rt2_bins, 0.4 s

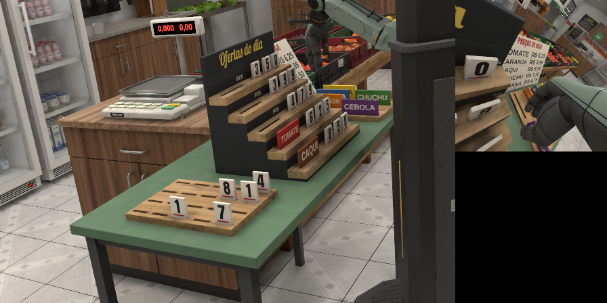R 408 197 996, -3 -3 -100, 100 -9 -3, 28, tips 19 33 149, 31 79 150, 8 80 150, -13 48 79. Base. Camera -1482 641 1391, 95 -6 -32, -10 -99 -13

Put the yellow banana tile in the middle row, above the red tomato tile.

0 187 97 109 131 126 100 193 128 128 128 128 128 128 128 128 128 128 128 128 128 128 128
